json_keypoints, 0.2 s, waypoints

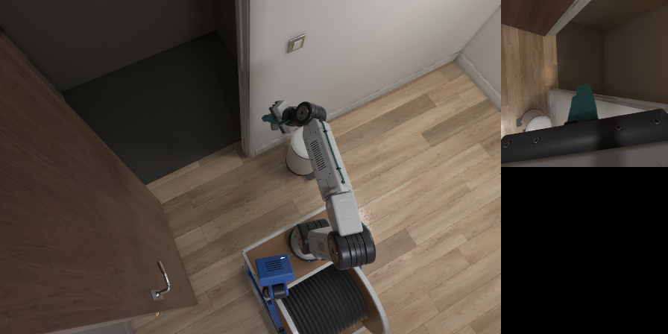R 686 -33 1294, 59 38 -71, 71 18 68, 0. Camera 162 314 2413, 31 -17 -93, -46 -89 1
{"arm": {"points": [615.1, -79.5, 1379.2, 678.9, -35.1, 1287.3, 693.0, -31.6, 1300.9]}}

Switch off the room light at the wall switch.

{"arm": {"points": [635.4, -119.4, 1362.5, 703.3, -82.5, 1270.1, 717.6, -79.8, 1283.9]}}
